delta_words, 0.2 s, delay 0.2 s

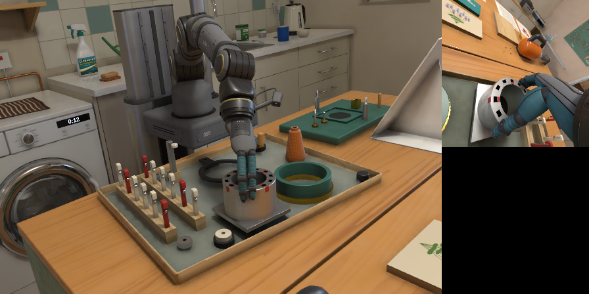R 20 324 652, 0 100 1, -6 1 -100, 81, tips 13 -12 103, 18 93 102, 3 91 105. Base. Camera 1264, -3 36 93, 100 9 0

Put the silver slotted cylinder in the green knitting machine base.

R right 16 up 60 away 28 tipaway 0 close 5t498522503i499482504m501484502 B500500500
